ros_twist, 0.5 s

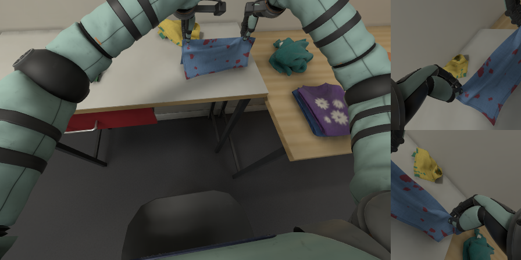R 645 -249 960, 2 0 -100, 100 -3 2, 0, tips 15 37 102, 19 50 105, 4 47 105. L 648 -59 962, 2 0 -100, -100 3 -2, 0, tips 14 -37 102, 17 -50 105, 3 -45 104. Base. Head -8 50. Camera 193 -12 1245, 43 -9 -90, -13 -99 3

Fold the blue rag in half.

right_twist: {linear: {x: 0.023, y: 0.114, z: 0.041}, angular: {x: 0.00, y: -0.04, z: 0.03}}
right_gripper: {position: 0.000}
right_thumb: {thumb_x: 0.000, thumb_y: 0.000, thumb_z: 0.000}
right_index: {index_x: 0.000, index_y: 0.000, index_z: 0.000}
right_middle: {middle_x: 0.001, middle_y: -0.003, middle_z: -0.002}
left_twist: {linear: {x: 0.021, y: 0.123, z: 0.041}, angular: {x: 0.01, y: -0.02, z: 0.02}}
left_gripper: {position: 0.001}
left_thumb: {thumb_x: 0.000, thumb_y: 0.000, thumb_z: 0.000}
left_index: {index_x: 0.000, index_y: 0.000, index_z: 0.000}
left_middle: {middle_x: 0.000, middle_y: 0.000, middle_z: 0.000}
cmd_vel: {linear: {x: 0.000, y: 0.000}, angular: {z: 0.000}}
head: {pan: 0.00, tilt: 0.00}
